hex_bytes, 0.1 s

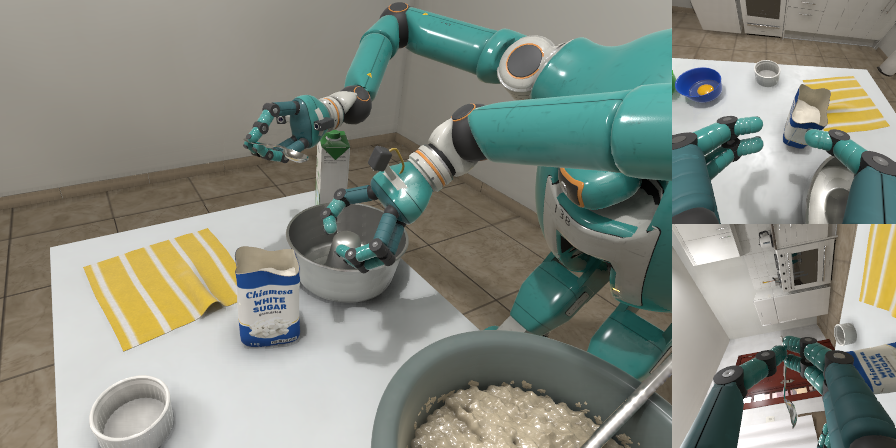R -111 267 652, -68 5 -74, 13 99 -5, 0, tips 0 -5 145, 12 7 146, -12 7 146. L 15 337 475, -75 62 -25, -38 -9 92, 40, tips 0 29 129, 12 -28 130, -12 -28 131. Camera 531, 3 54 84, 100 -6 0

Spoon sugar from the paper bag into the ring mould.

800800801800800800FFF8008008008008008008008008007758BE88B78A8808EBAD3800800800800800800800800800
